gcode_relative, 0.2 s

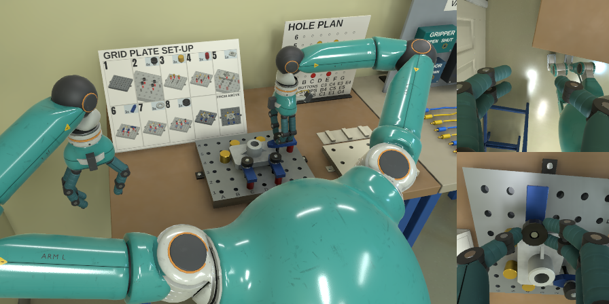R 428 -225 92, 0 0 -100, -99 14 1, 23, tips 0 -20 145, 12 20 146, -12 20 146. L 340 300 187, 0 0 -100, -10 -99 0, 54, tips 0 36 145, 12 -34 146, -12 -35 146. Base. Camera -269 360 787, 65 -39 -65, -49 -87 3

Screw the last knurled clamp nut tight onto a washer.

T1 G91 G1 X-0.7 Y-0.4 Z-0.9 A-0.4 B0.2 C-24.4 S8.2
T2 G91 G1 X0.0 Y0.0 Z0.0 A0.0 B0.0 C0.0 S53.9
